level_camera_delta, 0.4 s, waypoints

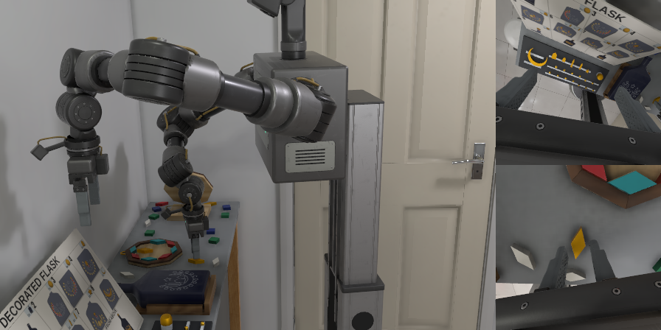R -186 777 1612, 0 100 1, -21 -1 98, 32. L -338 420 1087, 0 100 0, -10 0 99, 110. Base. Camera 814, -1 29 96, 100 3 0

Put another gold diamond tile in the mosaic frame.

R499515500500499501500 L500500500 B500500499
